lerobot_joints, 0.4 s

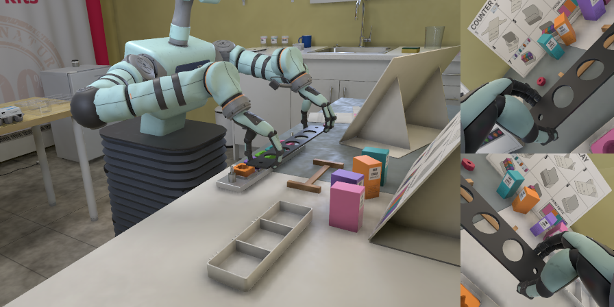R joints 58 79 -30 106 87 -85 67, 597 -342 81, 1 0 -100, 100 -3 1, 49, tips 13 9 104, 20 70 105, 6 70 105. L joints 91 23 -53 87 77 -116 106, 608 -44 82, 1 0 -100, -100 4 -1, 49, tips 13 -8 105, 20 -70 105, 6 -70 105. Torso joints 130. Base. Camera 975 -1047 384, -52 79 -33, 84 53 -5
{"right_j1.pos": 57.6, "right_j2.pos": 79.2, "right_j3.pos": -29.6, "right_j4.pos": 106.5, "right_j5.pos": 87.1, "right_j6.pos": -84.8, "right_j7.pos": 66.6, "right_grip.pos": 60, "right_thumb_x.pos": 12.7, "right_thumb_y.pos": 8.7, "right_thumb_z.pos": 104.2, "right_index_x.pos": 19.6, "right_index_y.pos": 70.0, "right_index_z.pos": 105.3, "right_middle_x.pos": 5.7, "right_middle_y.pos": 70.1, "right_middle_z.pos": 105.0, "left_j1.pos": 91.2, "left_j2.pos": 23.2, "left_j3.pos": -52.6, "left_j4.pos": 86.7, "left_j5.pos": 77.5, "left_j6.pos": -116.1, "left_j7.pos": 106.0, "left_grip.pos": 61, "left_thumb_x.pos": 12.8, "left_thumb_y.pos": -8.3, "left_thumb_z.pos": 104.7, "left_index_x.pos": 19.8, "left_index_y.pos": -69.6, "left_index_z.pos": 105.4, "left_middle_x.pos": 5.7, "left_middle_y.pos": -69.8, "left_middle_z.pos": 105.4, "t1.pos": 130.3, "forward.pos": 0.0, "left.pos": 0.0, "turn_left.pos": 0.0}

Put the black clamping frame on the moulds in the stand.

{"right_j1.pos": 50.9, "right_j2.pos": 90.1, "right_j3.pos": -25.8, "right_j4.pos": 119.3, "right_j5.pos": 90.4, "right_j6.pos": -82.2, "right_j7.pos": 74.4, "right_grip.pos": 42, "right_thumb_x.pos": 13.9, "right_thumb_y.pos": 27.2, "right_thumb_z.pos": 101.5, "right_index_x.pos": 19.0, "right_index_y.pos": 60.4, "right_index_z.pos": 104.4, "right_middle_x.pos": 5.4, "right_middle_y.pos": 60.5, "right_middle_z.pos": 103.1, "left_j1.pos": 91.4, "left_j2.pos": 26.2, "left_j3.pos": -53.8, "left_j4.pos": 99.4, "left_j5.pos": 87.0, "left_j6.pos": -126.5, "left_j7.pos": 118.9, "left_grip.pos": 42, "left_thumb_x.pos": 13.8, "left_thumb_y.pos": -27.3, "left_thumb_z.pos": 102.6, "left_index_x.pos": 19.1, "left_index_y.pos": -59.7, "left_index_z.pos": 104.3, "left_middle_x.pos": 5.5, "left_middle_y.pos": -61.4, "left_middle_z.pos": 104.1, "t1.pos": 130.3, "forward.pos": 0.0, "left.pos": 0.2, "turn_left.pos": 0.0}
